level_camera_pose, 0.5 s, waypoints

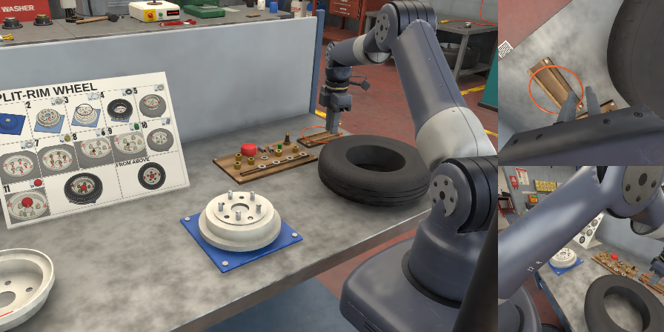R 258 507 1171, 0 100 0, 30 0 -95, 20. Base. Camera 573, 1 48 88, 100 -2 0
R565627543500600500530500405020 B500500500

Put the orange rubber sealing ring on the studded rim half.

R565636542
